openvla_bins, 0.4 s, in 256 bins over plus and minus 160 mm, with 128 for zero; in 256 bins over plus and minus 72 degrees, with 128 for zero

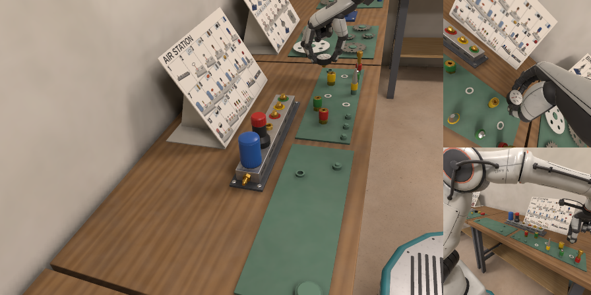R 344 -305 1230, 13 80 58, -95 -7 31, 41, tips 22 36 176, 34 99 178, 9 99 177, -14 60 80, -31 59 72. Base. Camera 598, -13 -80 -58

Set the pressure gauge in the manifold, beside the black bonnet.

84 165 76 128 128 128 49 128 128 128 128 128 128 128 128 128 128 128 128 128 128 128 128 128 128
